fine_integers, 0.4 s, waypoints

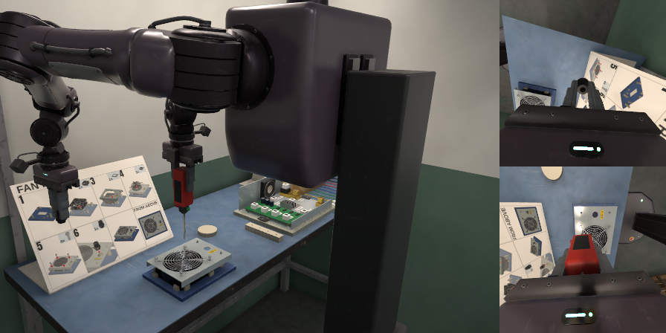R 468 -66 254, 0 0 -100, -100 -9 0, 42. L 594 221 225, 0 0 -100, 99 17 0, 18. Base. Camera -314 596 622, 61 -74 -29, -77 -64 3
46764,-6561,25437,-23140,21235,-39,4183,59377,22116,22481,-20280,-23982,30,1831,0,0,0

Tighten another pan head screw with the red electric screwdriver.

40059,127,26440,-22549,21875,-35,3218,59316,22219,22526,-20286,-23993,31,907,-3,0,-1
